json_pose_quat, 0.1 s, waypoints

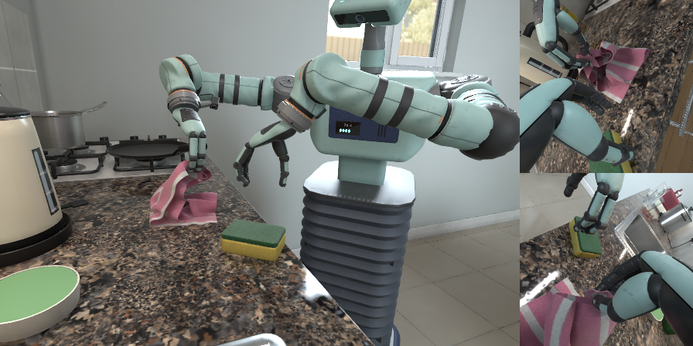R 520 -266 106, 6 -3 -100, 67 74 2, 0, tips 14 36 102, 17 49 104, 4 48 104. L 503 -121 94, 4 4 -100, -28 96 3, 55, tips 13 -6 105, 18 -73 106, 4 -73 105. Camera 1005 99 266, -87 -40 -28, -42 91 2
{"right": {"position": [0.520, -0.266, 0.106], "rotation": [0.033, 0.357, 0.933, -0.002], "gripper": 0.000, "thumb": [0.014, 0.036, 0.102], "index": [0.017, 0.049, 0.104], "middle": [0.004, 0.048, 0.104]}, "left": {"position": [0.503, -0.121, 0.094], "rotation": [0.021, -0.142, 0.989, 0.017], "gripper": 0.055, "thumb": [0.013, -0.006, 0.105], "index": [0.018, -0.073, 0.106], "middle": [0.004, -0.073, 0.105]}}

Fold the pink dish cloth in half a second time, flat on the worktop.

{"right": {"position": [0.525, -0.273, 0.111], "rotation": [0.035, 0.369, 0.929, -0.003], "thumb": [0.014, 0.044, 0.099], "index": [0.017, 0.041, 0.101], "middle": [0.003, 0.045, 0.103]}, "left": {"position": [0.503, -0.131, 0.087], "rotation": [0.019, -0.153, 0.988, 0.016], "gripper": 0.057, "thumb": [0.013, -0.005, 0.105], "index": [0.018, -0.074, 0.105]}}
